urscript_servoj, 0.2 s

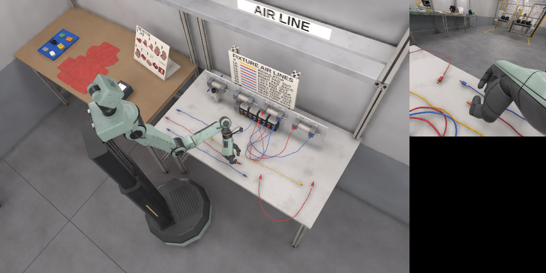R joints -1 17 82 -45 -109 136, 562 -165 79, 29 -33 -90, -75 -66 0, 12, tips 22 35 129, 23 78 130, 8 53 90, -13 49 79. Torso joints 805. Base. Camera 254 -1001 1925, 9 51 -86, 90 -41 -15
servoj([-0.0120, 0.2928, 1.4319, -0.7780, -1.9109, 2.3816])
rq_move(229)
set_thumb([0.022, 0.035, 0.129])
set_index([0.023, 0.078, 0.130])
set_middle([0.008, 0.053, 0.090])
set_ring([-0.013, 0.049, 0.079])
set_torso([0.805])
set_base([0.000, 0.000, 0.0000])

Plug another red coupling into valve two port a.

servoj([-0.0120, 0.2942, 1.4440, -0.7816, -1.9210, 2.3707])
set_thumb([0.022, 0.034, 0.129])
set_index([0.023, 0.079, 0.130])
set_middle([0.008, 0.052, 0.089])
set_torso([0.783])
set_base([0.000, 0.000, 0.0001])
